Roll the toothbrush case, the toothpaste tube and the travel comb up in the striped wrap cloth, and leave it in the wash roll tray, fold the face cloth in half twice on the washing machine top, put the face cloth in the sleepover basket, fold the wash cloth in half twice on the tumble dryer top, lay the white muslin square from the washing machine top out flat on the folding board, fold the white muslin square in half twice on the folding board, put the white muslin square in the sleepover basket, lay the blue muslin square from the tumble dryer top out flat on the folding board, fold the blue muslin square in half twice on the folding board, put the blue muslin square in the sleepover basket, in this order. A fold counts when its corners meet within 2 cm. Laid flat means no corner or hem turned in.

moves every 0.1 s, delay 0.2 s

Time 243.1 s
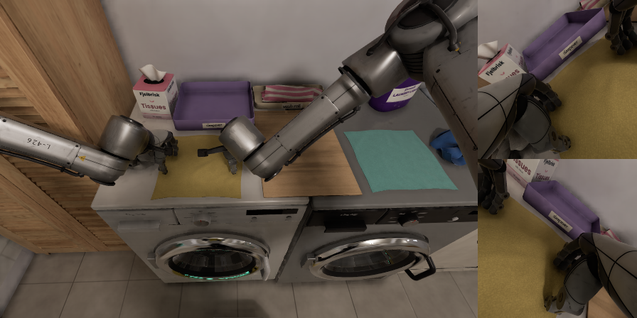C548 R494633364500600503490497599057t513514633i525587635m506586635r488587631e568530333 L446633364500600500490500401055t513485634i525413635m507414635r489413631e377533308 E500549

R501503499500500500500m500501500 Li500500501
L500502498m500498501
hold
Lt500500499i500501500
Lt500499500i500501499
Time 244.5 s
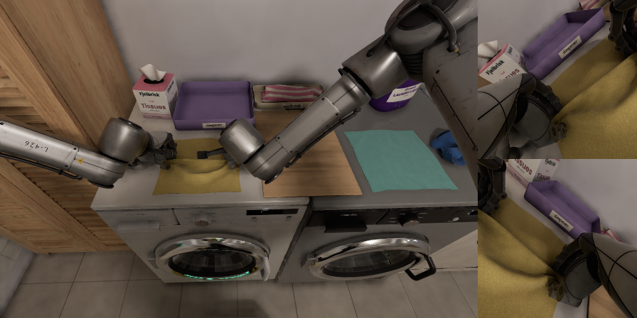C549 R494633363500600502490498599022t517538631i524573634m506578634r489578631e569530332 L446633363500600500490500401021t517462631i524427634m507424634r489423631e376533307 E500549

R502503497t499500501m500497501r500496500 L500503496t498503502i500501501m500502501r500505500
R502503496t499503500i500496500m500497501r500496500 Lt498502502
R502504496t499501500i500498500r500497500 L500504496t499502501m500501501r500502500
R502504496t499505499i500496500m500497500r500497500 L499504496t500495499i500504500m500503500r500503500
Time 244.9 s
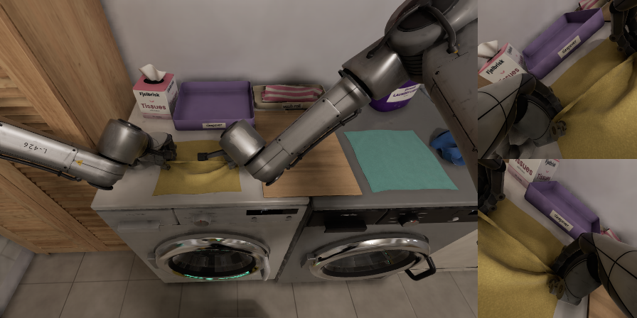C549 R495634362500600503490497599013t517541631i524568633m506571633r489571631e569530333 L446634362500600500490500401015t517461631i524431634m507430634r489430631e376533307 E500549

R502504496t499503500r500497500 L499504495t499497499
R502504496t499506498i500495499m500497500 Lt500492498i499506499m500504500
R502504496t499506498i499496499m500496500r500497500 L499503496t500492498i499506499m500504500r500502500
R502503496t499506498i499495499 L499503496t500490497i499506498m500504499r500502500
